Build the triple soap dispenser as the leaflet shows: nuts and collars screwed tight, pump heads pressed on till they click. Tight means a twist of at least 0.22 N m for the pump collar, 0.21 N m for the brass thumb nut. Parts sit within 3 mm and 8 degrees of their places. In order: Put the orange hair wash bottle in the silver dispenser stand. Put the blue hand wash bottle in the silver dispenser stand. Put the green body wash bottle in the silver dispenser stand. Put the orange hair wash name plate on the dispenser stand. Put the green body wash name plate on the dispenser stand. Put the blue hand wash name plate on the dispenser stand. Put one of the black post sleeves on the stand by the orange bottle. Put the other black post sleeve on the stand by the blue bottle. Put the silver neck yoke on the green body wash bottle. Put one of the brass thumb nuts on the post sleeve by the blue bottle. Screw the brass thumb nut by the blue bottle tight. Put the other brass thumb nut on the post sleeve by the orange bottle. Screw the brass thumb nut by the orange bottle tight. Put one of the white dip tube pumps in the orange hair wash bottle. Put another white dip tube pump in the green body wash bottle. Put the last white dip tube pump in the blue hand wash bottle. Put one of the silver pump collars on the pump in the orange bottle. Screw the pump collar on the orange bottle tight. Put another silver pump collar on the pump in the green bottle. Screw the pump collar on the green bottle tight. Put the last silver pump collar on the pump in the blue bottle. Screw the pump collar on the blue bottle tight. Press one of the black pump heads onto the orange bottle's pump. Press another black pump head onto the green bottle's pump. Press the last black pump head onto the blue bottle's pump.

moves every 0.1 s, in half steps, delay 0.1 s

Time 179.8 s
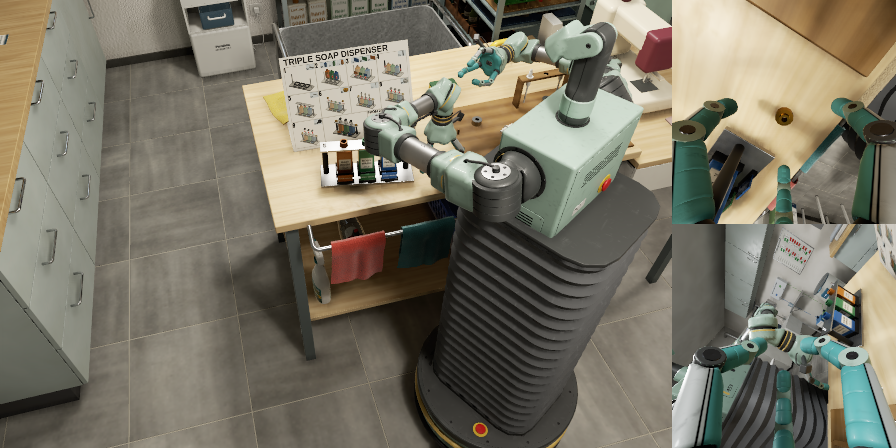C548 R588748621424495435498600494044t500470646i526515646m474515646e682743609 L564797580500600500595500470111t500565647i555468647m446469647e518728526

Lt500494500i490506500m510506500
Lt500493500i489506500m510506500
Lt500492500i490506499m510506499
Lt500491499i490506494m510506494
Lt500491500i490506490m510506491
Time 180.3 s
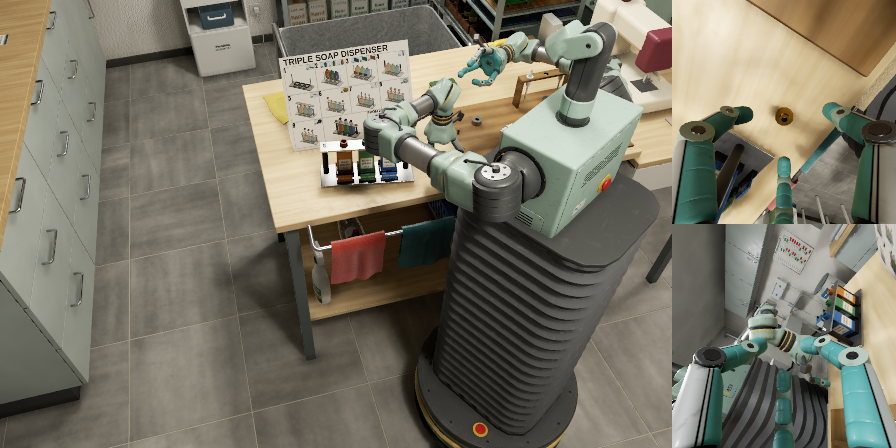C548 R588748621424495435498600494044t500470646i526515646m474515646e682743609 L564797580500600500595500470082t500555647i540477646m460477646e518728526

Lt500491500i489506487m511506487
Lt500488495i490506491m510506491
Lt500488491i496502495m505503494
Lt500489488i497502498m503502498
Lt500488491i497501500m503501500
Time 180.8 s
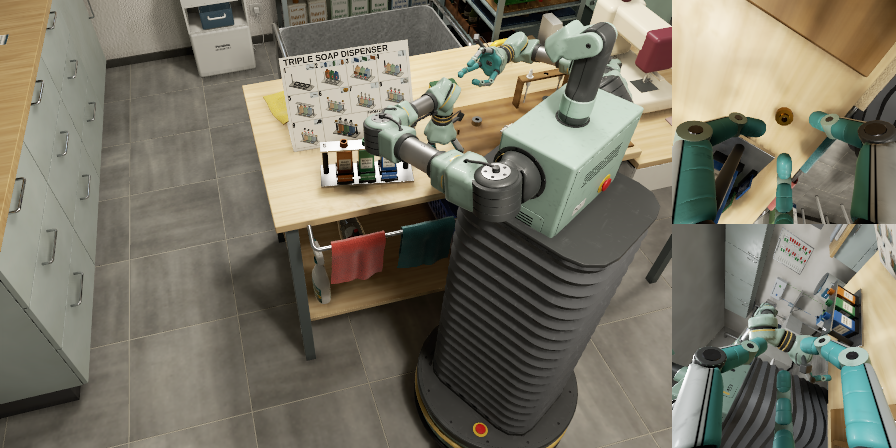C548 R588748621424495435498600494044t500470646i526515646m474515646e682743609 L564797580500600500595500470049t500538640i526485633m474485633e518728526

Lt500490495i498501499m502501499
Lt500493501i489506495m511506495
Lt500505502i499501500m501500500
Lt500503498
Lt500500497
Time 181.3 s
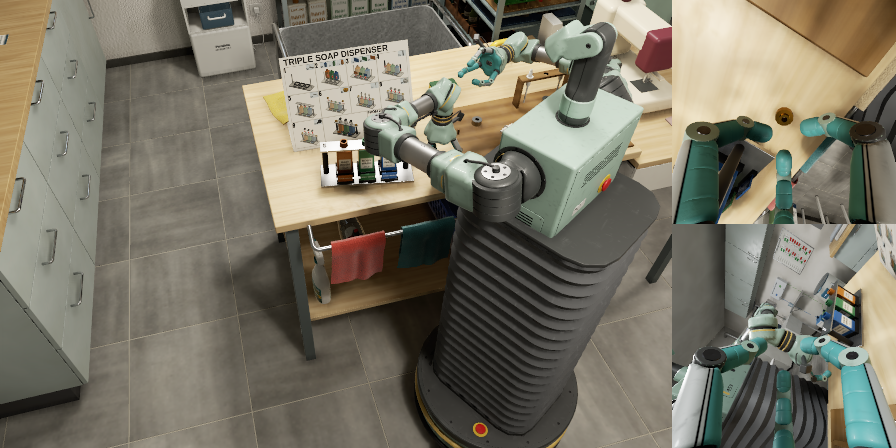C548 R588748621424495435498600494044t500470646i526515646m474515646e682743609 L564797580500600500595500470034t500530636i520488631m480488631e518728526

Lt500496497
hold
Lt500498500
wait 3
L497516494
L497534494
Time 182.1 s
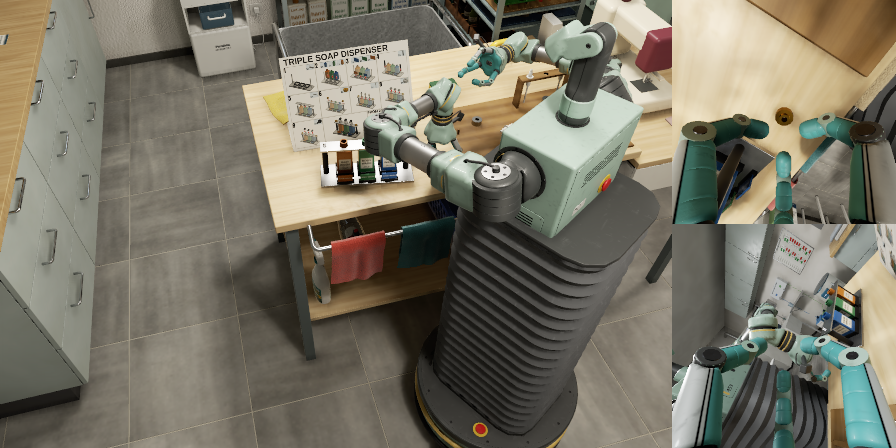C548 R588748621424495435498600494044t500470646i526515646m474515646e682743609 L564797580500600500595500470037t500527632i523487632m477486632e518728526

L497548494
L498548496
L499544496
L499536496
L500530498
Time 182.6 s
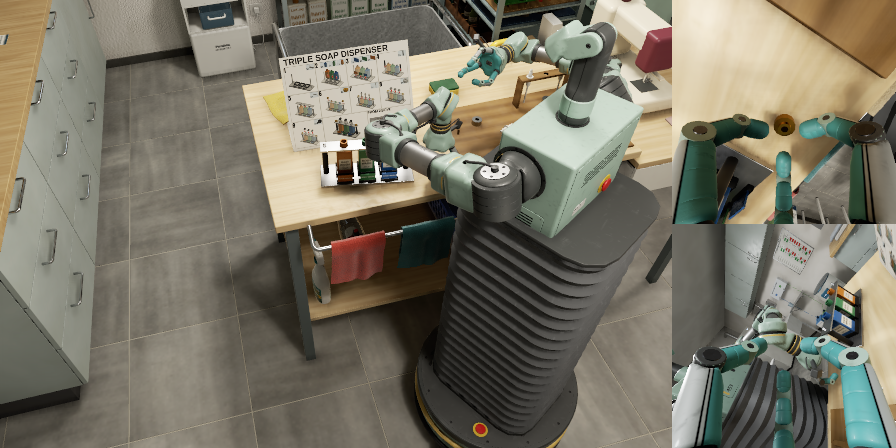C548 R588748621424495435498600494044t500470646i526515646m474515646e682743609 L563805579500600500595500470037t500527633i523487632m477486632e519733525

L499528496
L499522496
L501516496
L501510496
hold
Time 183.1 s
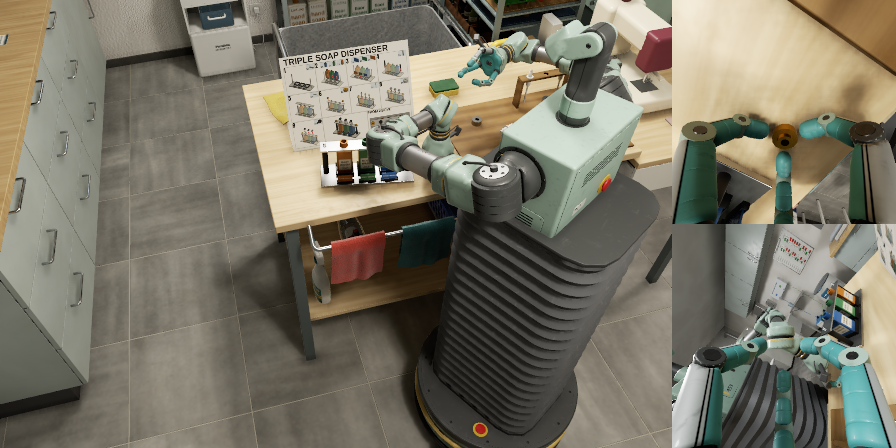C548 R588748621424495435498600494044t500470646i526515646m474515646e682743609 L563810579500600500595500470037t500527632i523487632m477486632e520737525

hold
Lt500496500i497502500m503502500
Lt500495500i496502500m504503500
hold
Lt500497500i496502500m504502500
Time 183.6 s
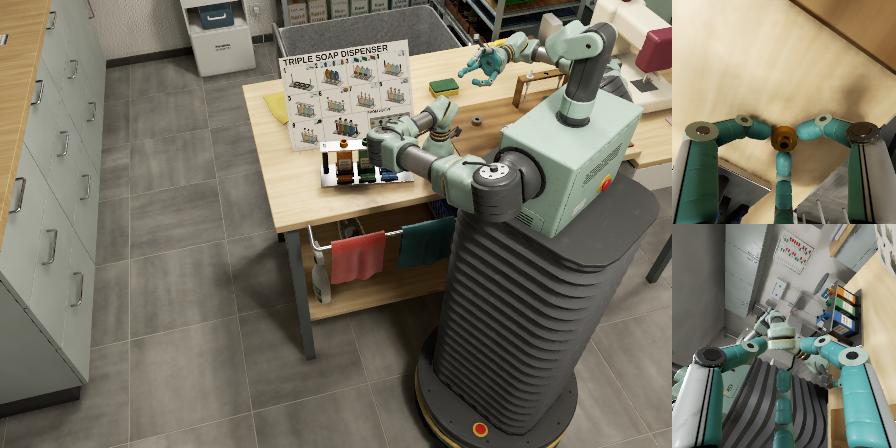C548 R588748621424495435498600494044t500470646i526515646m474515646e682743609 L563811579500600500595500470031t500523632i520488632m480488632e520737525

Lt500497501i496502501m504502501
hold
Lt500500501i499501500m504502500
Lt500500499i499501499m501501499
Lt500498498i496503497m504503497
L499498496
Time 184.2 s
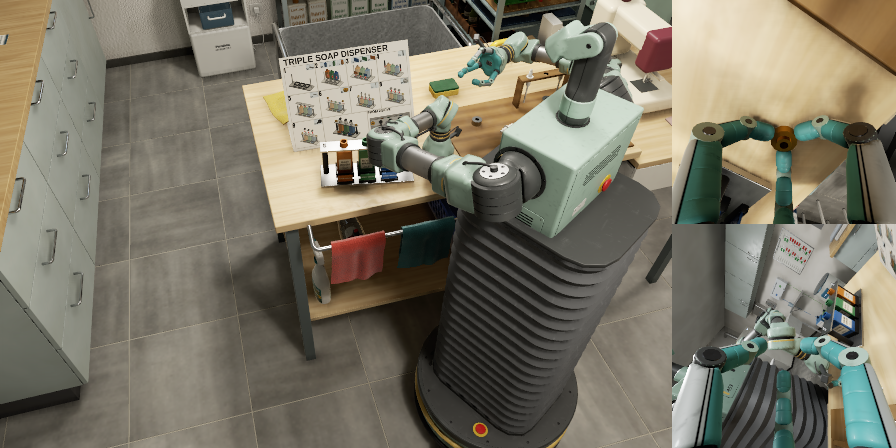C548 R588748621424495435498600494044t500470646i526515646m474515646e682743609 L563811579500600500595500470024t500521633i517490632m483490632e520737525

L499490496t500497499i495503498
L499482496t500497499
L500474498
L500472498i496502498m504502498
L500470498
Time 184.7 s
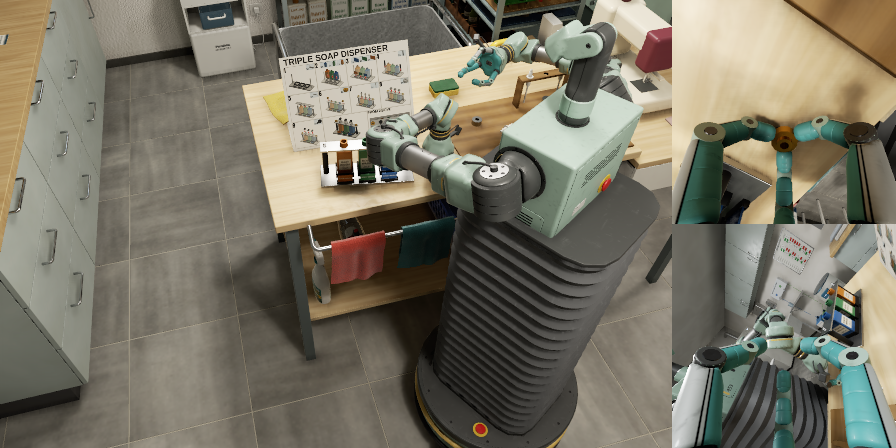C548 R588748621424495435498600494044t500470646i526515646m474515646e682743609 L563809579500600500595500470023t500521632i517491632m483491632e520736525

L500472498
L500478498
hold
hold
hold
